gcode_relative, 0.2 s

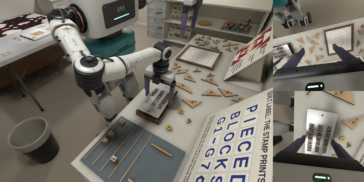R 406 -53 831, 0 0 -100, 99 11 0, 114. L 339 340 1037, 0 0 -100, 0 100 0, 128. Base. Camera 691 -540 1387, -49 56 -67, 77 63 -4

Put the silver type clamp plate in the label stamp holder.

T1 G91 G1 X0.8 Y-0.3 Z-1.6 A0.0 B0.0 C0.0 S104.0
